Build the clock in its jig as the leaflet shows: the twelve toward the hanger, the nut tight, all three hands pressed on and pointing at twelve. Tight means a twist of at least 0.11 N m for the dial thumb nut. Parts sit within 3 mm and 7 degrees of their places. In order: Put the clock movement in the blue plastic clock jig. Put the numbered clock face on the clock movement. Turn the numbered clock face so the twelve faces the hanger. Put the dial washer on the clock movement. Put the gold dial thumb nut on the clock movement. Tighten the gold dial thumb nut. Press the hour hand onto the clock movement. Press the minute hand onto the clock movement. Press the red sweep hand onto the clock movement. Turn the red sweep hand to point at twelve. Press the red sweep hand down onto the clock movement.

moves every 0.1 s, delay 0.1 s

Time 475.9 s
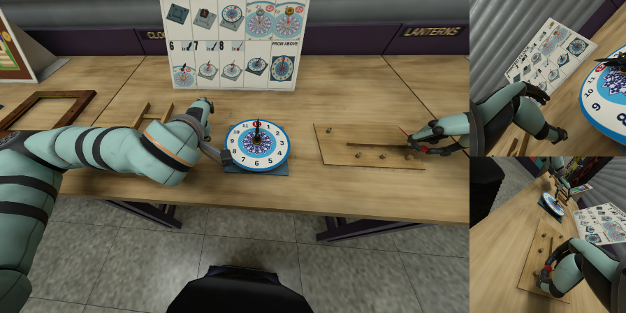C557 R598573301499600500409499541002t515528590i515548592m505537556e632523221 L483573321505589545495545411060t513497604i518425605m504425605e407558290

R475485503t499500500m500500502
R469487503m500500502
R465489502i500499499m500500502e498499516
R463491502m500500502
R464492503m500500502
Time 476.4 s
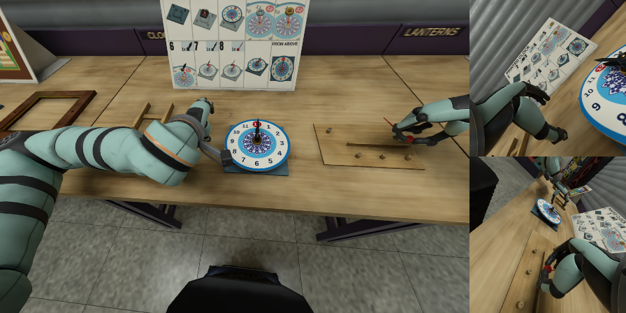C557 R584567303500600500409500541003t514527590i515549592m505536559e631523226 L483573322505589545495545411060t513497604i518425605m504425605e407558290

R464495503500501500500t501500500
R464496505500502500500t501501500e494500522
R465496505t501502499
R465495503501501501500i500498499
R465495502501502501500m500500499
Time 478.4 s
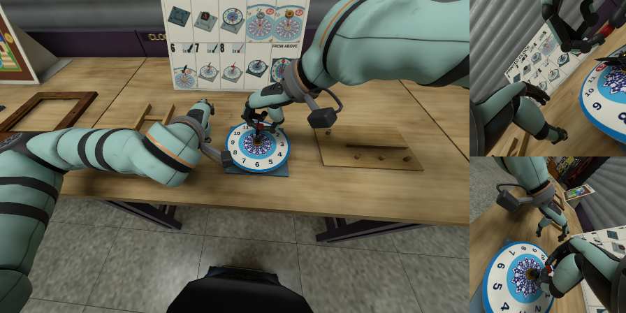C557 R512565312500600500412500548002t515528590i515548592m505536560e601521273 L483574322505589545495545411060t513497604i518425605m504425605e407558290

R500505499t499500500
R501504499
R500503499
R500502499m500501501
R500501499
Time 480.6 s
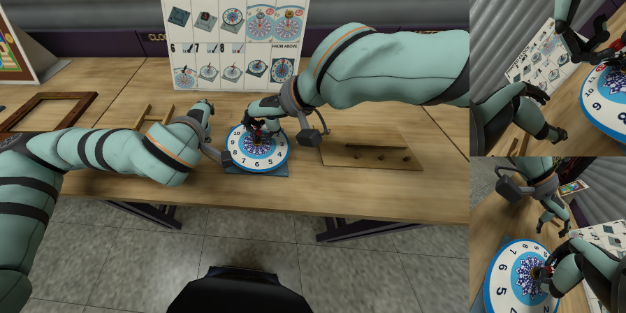C557 R512570312497600505418495557002t515527590i515548592m505537561e602522273 L483574322505589545495545411060t513497604i518425605m504425605e407558290

R500498498503508502500
R500499498502505501500
R500500499502503501500
hold
R500498499500501500500
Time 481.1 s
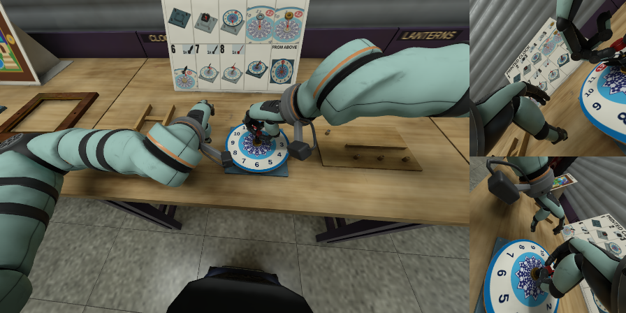C557 R512570312495599511426489566002t515527590i515548592m505537561e603521272 L483574322505589545495545411060t513497604i518425605m504425605e407558290

hold
hold
R500499499
R499499500
R499499500
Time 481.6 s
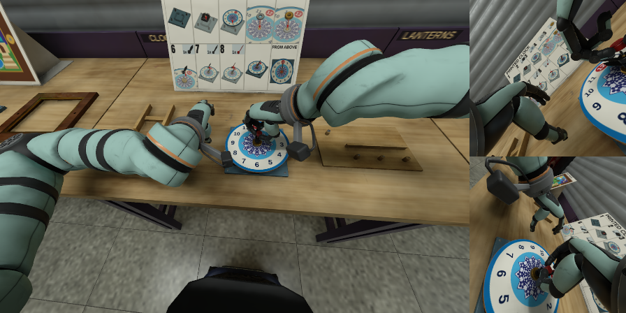C557 R512570312495599511426489567002t515527590i515548592m505537561e603521272 L483574322505589545495545411060t513497604i518425605m504425605e407558290

hold
hold
hold
R499499498
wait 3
R500499499
R500500499
hold
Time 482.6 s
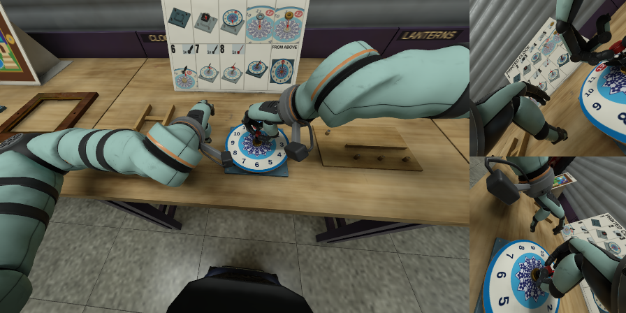C557 R511570312495599511426489567002t515527590i515548592m505537561e602521273 L483574322505589545495545411060t513497604i518425605m504425605e407558290

hold
R500499499
hold
hold
hold
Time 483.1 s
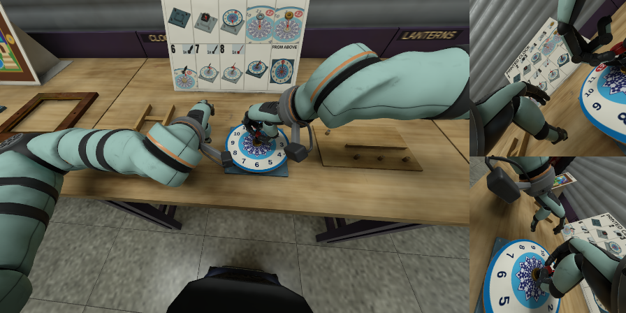C557 R511571312495599511426489567002t515527590i515548592m505537561e602521273 L483574322505589545495545411060t513497604i518425605m504425605e407558290

hold
R500499499
hold
R500500499
hold
hold
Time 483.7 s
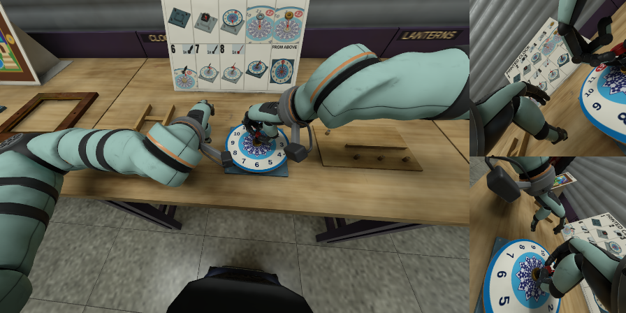C557 R511571312495599511426489567002t515527590i515548592m505537561e602521273 L483574322505589545495545411060t513497604i518425605m504425605e407558290

R500499499
hold
hold
R500499498
hold
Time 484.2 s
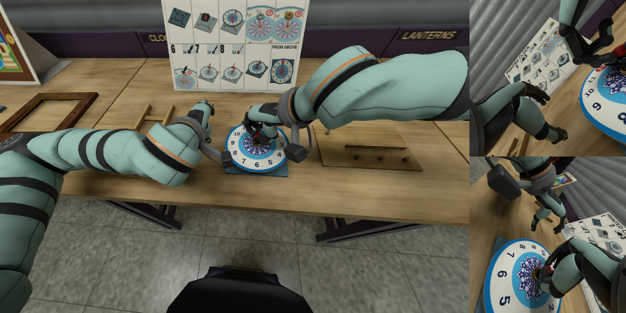C557 R511571312495599511426489567002t515527590i515548592m505537561e602521273 L483574322505589545495545411060t513497604i518425605m504425605e407558290

hold
hold
R500499499
hold
hold
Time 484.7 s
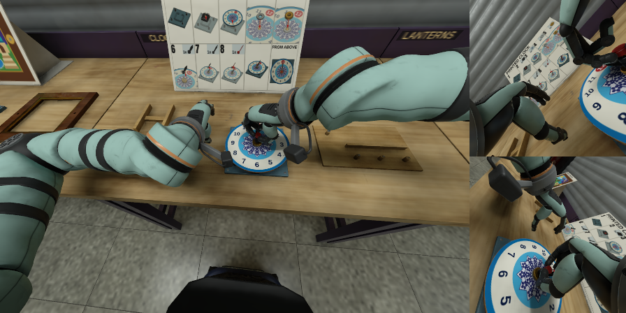C557 R511572312495599511426489567002t515527590i515548592m505537561e602522273 L483574322505589545495545411060t513497604i518425605m504425605e407558290

R500499499
hold
R500499499
hold
R500499499
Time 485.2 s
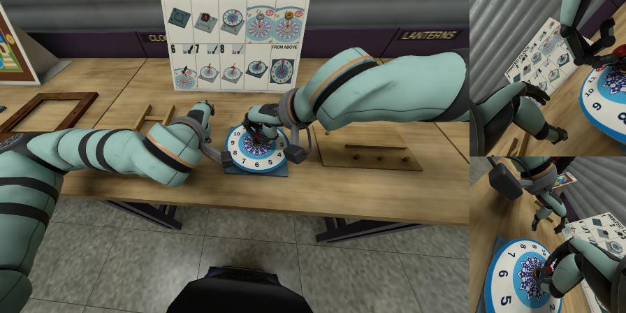C557 R511572312495599511426489567002t515527590i515548592m505537561e602522273 L483574322505589545495545411060t513497604i518425605m504425605e407558290

hold
hold
R500499499500502500500
R500499500500504500500
R500499500500505500500
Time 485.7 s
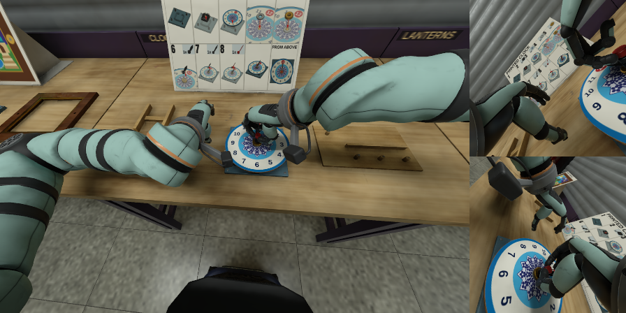C557 R511572312495599511427489568002t515527590i515548592m505537561e602522273 L483574322505589545495545411060t513497604i518425605m504425605e407558290

R501499499500505500500
hold
R500500499
hold
hold
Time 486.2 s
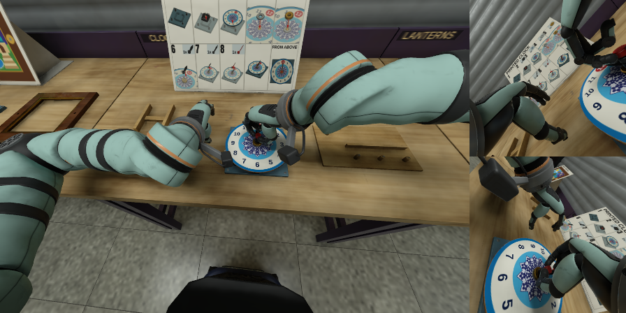C557 R511572312496599511431489572002t515528590i515548592m505537561e602521274 L483574322505589545495545411060t513497604i518425605m504425605e407558290

hold
hold
R500499499
hold
R500498499
R500497499
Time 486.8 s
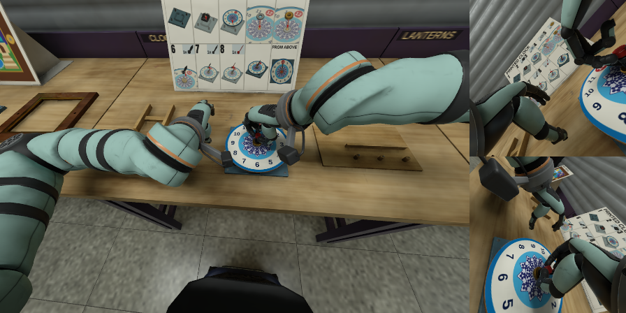C557 R511572312496599511431490572002t515528590i515548592m505537561e601521274 L483574322505589545495545411060t513497604i518425605m504425605e407558290

R499497499
R499497499
R500497499
hold
hold
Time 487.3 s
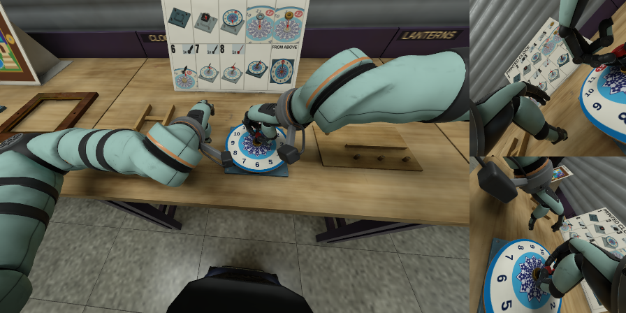C557 R511571312496599511431489572002t515527590i515548592m505537561e601521274 L483574322505589545495545411060t513497604i518425605m504425605e407558290

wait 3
R500499499
R501500499
R501500499
R501500499
R501501499
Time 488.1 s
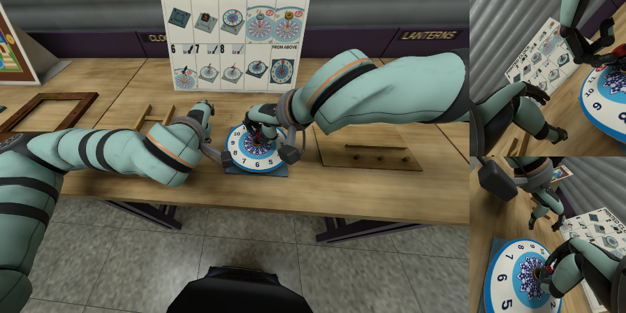C557 R511572312496599511431489572002t515527590i515548592m505537561e602521273 L483574322505589545495545411060t513497604i518425605m504425605e407558290

R501501499
hold
R500501499
hold
hold
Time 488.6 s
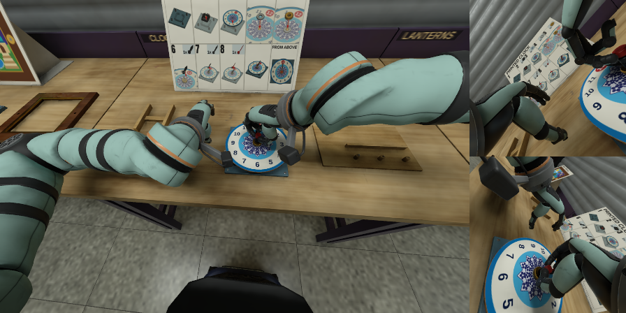C557 R511572312496599511431489572002t515528590i515548592m505537561e602521274 L483574322505589545495545411060t513497604i518425605m504425605e407558290

hold
R501500500i500499500
Rt500499500i500501500
R500500500t500498500i500502500
Rt500497501i500503500
Rt499496501i499503500
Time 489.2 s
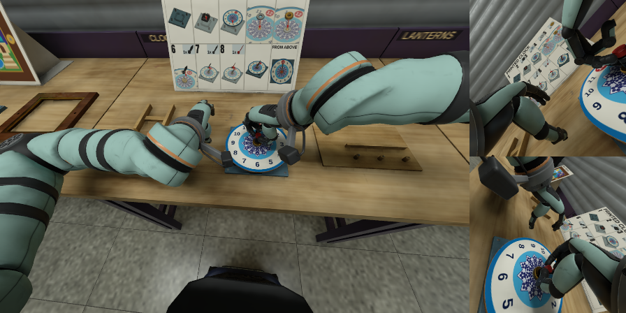C557 R511572313496599511431489572003t515527589i515549592m505537561e602521274 L483574322505589545495545411060t513497604i518425605m504425605e407558290

Rt499495501i499503500
Rt499495501
R500498499t500499501i500503500
R500496499t500502501m500500501
R500495498
